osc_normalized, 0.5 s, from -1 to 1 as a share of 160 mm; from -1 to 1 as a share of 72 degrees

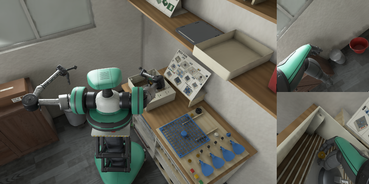R 605 -333 809, 0 0 -100, 43 -90 0, 27, tips 15 26 124, 24 68 125, 6 68 125, -9 40 59, -22 40 54. L 366 405 1095, 0 0 -100, -91 -42 0, 96, tips 15 12 123, 21 -106 124, 4 -106 125, -13 -107 122, -28 -104 102. Base. Camera -839 -221 2271, 67 1 -74, 1 -100 -1

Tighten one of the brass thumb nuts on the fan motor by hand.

[-0.009, 0.001, 0.006, -0.004, 0.002, 0.729, 0.53, 0.001, 0.011, 0.000, 0.000, -0.028, 0.000, 0.006, -0.017, 0.000, -0.006, 0.000, 0.041, -0.001, -0.006, 0.031, 0.000, 0.000, 0.000, 0.000, 0.000, 0.000, -1.00, 0.000, 0.000, 0.000, 0.000, 0.000, 0.000, 0.000, 0.000, 0.000, 0.000, 0.000, 0.000, 0.000, 0.000, 0.000, 0.000, 0.000, 0.000]
